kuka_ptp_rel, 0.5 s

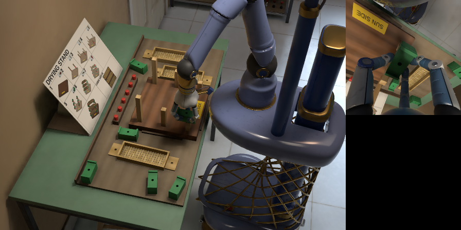R joints -17 10 28 137 -13 36 -42, 284 196 137, 2 -5 -100, -12 99 -5, 31, tips 0 -31 147, 15 14 143, -15 14 143. Torso joints 529. Base. Camera -87 1312 1420, 24 -63 -74, -93 -36 0

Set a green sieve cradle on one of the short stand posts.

PTP_REL {A1 -0.10, A2 0.90, A3 -0.56, A4 2.33, A5 -1.46, A6 -2.97, A7 0.49}
GRIP(16.8)
